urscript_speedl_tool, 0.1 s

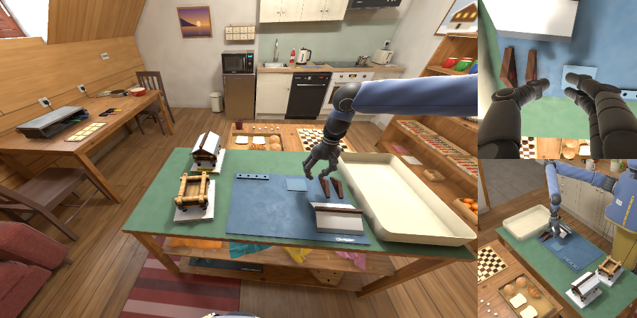R 347 545 519, -1 100 0, -100 -1 7, 27, tips 0 -26 176, 15 24 178, -15 25 178. Base. Camera 1479, -2 65 76, 100 2 0

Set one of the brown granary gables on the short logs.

speedl(in_tool([-0.032, -0.174, 0.026, 0.00, 0.01, 0.07]), a=5)
rq_move(210)
set_thumb([0.000, 0.000, 0.000])
set_index([0.000, 0.000, 0.000])
set_middle([0.000, 0.000, 0.000])
set_base([0.000, 0.000, 0.00])
